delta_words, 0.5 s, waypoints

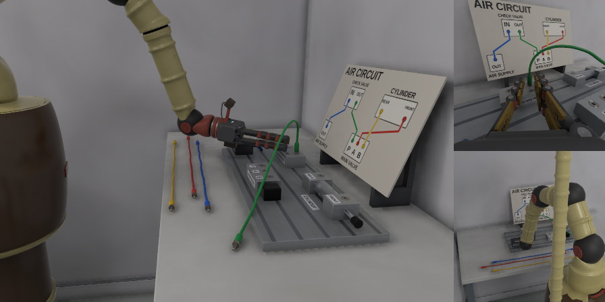R 155 270 992, 95 14 -28, -28 -2 -96, 24. Camera 1138, 0 29 96, 100 0 0

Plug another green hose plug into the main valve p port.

R left 99 up 27 away 21 tipaway 25 cw 10 tipright 3
